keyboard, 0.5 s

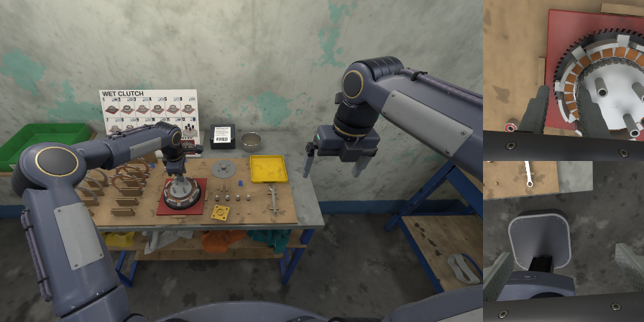R 212 386 339, 0 100 0, 100 0 1, 110. L -230 644 547, 0 99 11, 2 11 -99, 30. Base. Camera 723, 0 72 70, 100 0 0

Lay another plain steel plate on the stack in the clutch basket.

L> a14 r48 s16 i5 e1
